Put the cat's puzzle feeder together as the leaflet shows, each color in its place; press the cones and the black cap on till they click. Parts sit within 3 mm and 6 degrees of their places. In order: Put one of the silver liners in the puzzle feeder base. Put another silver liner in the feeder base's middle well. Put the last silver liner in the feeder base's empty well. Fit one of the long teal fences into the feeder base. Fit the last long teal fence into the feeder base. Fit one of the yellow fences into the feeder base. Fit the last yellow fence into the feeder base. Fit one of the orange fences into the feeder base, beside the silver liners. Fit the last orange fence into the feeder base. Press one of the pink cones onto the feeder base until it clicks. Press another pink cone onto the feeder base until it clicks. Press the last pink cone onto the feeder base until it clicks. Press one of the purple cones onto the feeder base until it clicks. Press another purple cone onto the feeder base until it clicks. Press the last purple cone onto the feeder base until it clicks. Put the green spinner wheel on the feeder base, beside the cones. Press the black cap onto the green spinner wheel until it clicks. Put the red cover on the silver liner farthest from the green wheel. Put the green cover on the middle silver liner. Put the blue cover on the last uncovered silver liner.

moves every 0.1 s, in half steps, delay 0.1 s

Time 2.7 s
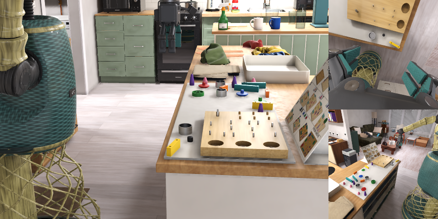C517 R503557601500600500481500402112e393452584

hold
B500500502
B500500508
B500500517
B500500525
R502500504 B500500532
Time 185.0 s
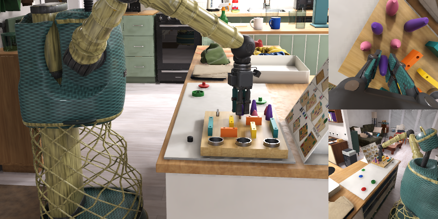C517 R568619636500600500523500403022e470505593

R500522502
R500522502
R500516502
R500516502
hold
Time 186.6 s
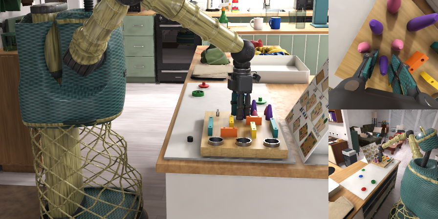C517 R568621636500600500523500403036e470505593

R498428502e474482499
R500432504e478480503
R499450514e488482509
R495472530500500500538e497484514
R488494552e509484520
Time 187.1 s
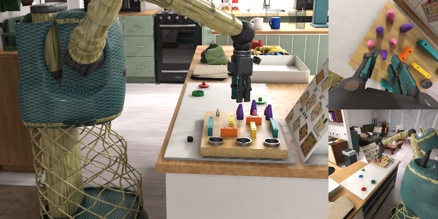C517 R567605638500600500523500403036e465500595

R483506573e521480529
R476512595e526476537
R469514611e530472545
R467516625e538470556
R469518631e545470566
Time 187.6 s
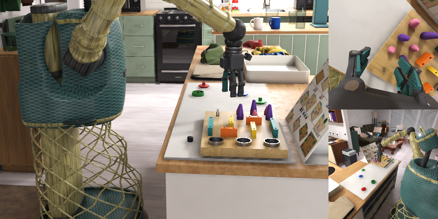C517 R561608662500600500523500403074e473492606

R470520637e553472576
R468522639e555474582
R464522635e552476586
R465522631e550480590
R467520631e548482594
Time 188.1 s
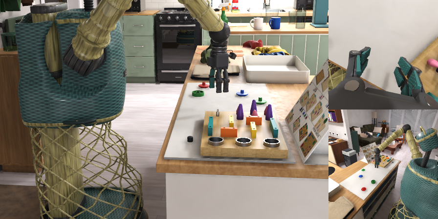C517 R553613695500600499523499403074e484485625

R467518631e546486598
R466522633e546490606
R469526629e543496610
R471524617e536500600
R474518599e529502583
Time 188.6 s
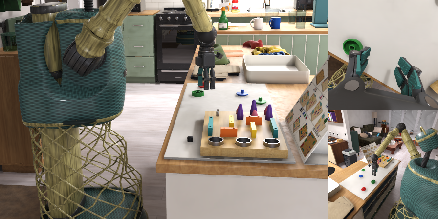C517 R544619730500600499523499403074e496481655

R479512579
R483512561
R488518542
R493522520
R498514508
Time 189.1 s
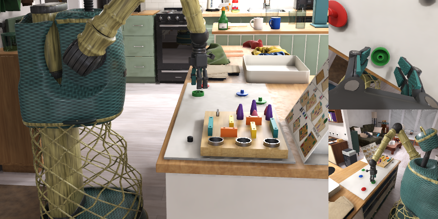C517 R538624750500600500523500403074e501481674

R500506502
hold
hold
hold
hold
R498504502
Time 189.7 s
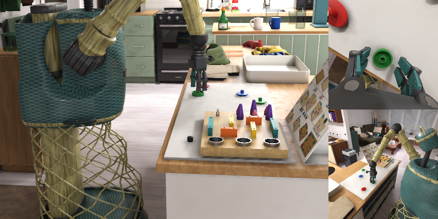C517 R538626751500600500523500403074e502482675

R496510504
R494522504
R496528502e515514515
R498522502e512512508
R498512500
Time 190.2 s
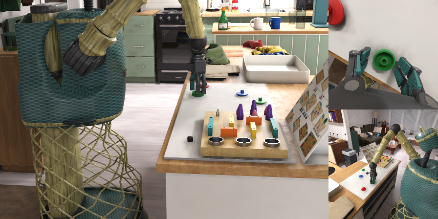C517 R537631752500600500523500403074e504483678

hold
hold
R500500500500500500460
R500502500500500500460
R500502500500500500460
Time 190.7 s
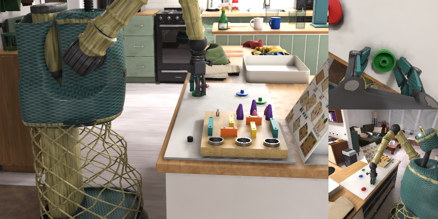C517 R536632752500600500523500403070e505484679

R502500500500500500460
R500504500500500502490
R500504500500500502490
R500504500500500500490
hold
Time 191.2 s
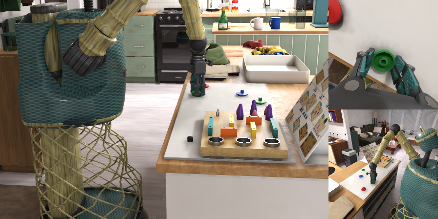C517 R537631752500600500523500403055e505484679

R500502500
R500496500
R500488500
R500472500
R500462500
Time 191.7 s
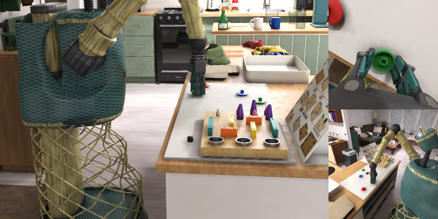C517 R537630752500600500523500403055e504483678

R500468500
R500478500
R500490500e499502488
Re504504490
R500500500
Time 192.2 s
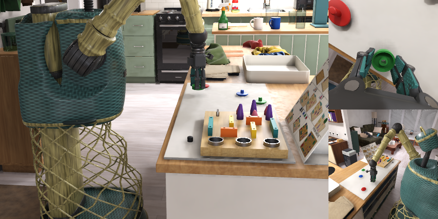C517 R537624752500600500523500403055e501481674

hold
hold
R500498498
R500498492
R501496478
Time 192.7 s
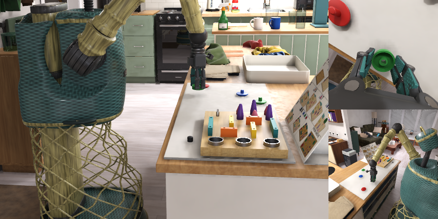C517 R537623751500600500523500403055e501481673

R502492460
R505490436
R508490416e477498423
R508490398e472502407
R511490384e464502400
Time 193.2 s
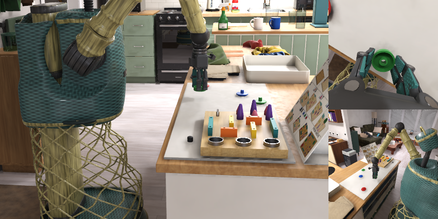C517 R538621732500600500523500403055e496480656

R513488372e456506392
R516486365e449510388
R518484365e444514392
R520482365e440518395
R516482365e434522401
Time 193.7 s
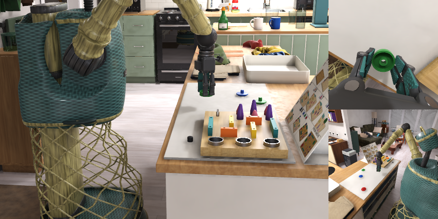C517 R542618699500600501523501403055e485483630

R514480362e428524403
R516480363e430526411
R520480369e435528423
R515484383e443526438
R510484398e450522450
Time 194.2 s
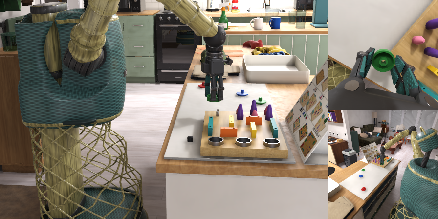C517 R547612660500600501523501403055e462493600

R507486422e461516464
R504490446
R503496470
R501500484
R498510494
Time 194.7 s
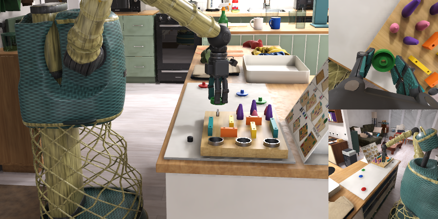C517 R548611646500600500523500403055e456496594

R500516498
R500514500
R500508502
hold
hold
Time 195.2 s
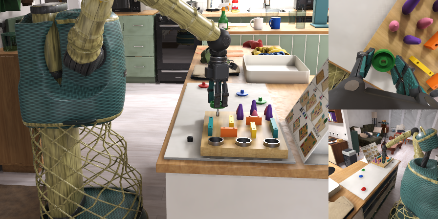C517 R547614646500600500523500403055e457496594

hold
R500506500
R500512500
R500518500e506512492
R498524500e508512492
R498530498
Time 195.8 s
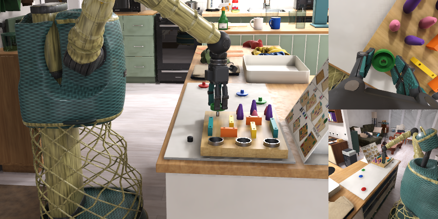C517 R547618645500600500523500403055e459498593

R498530498
R500526500
R500520500
R500512502
hold
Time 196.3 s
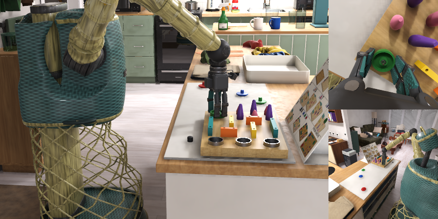C517 R547623645501600499523499403055e462499594

hold
R500506500502498502514
hold
hold
hold
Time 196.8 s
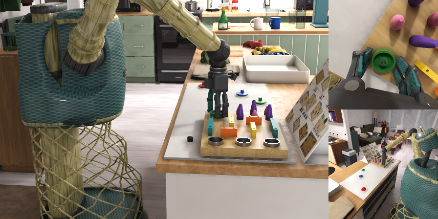C517 R547624645500600499524499403069e462499594

R498494502
R498488504
R500476504
R500462502e480494495
R498456496
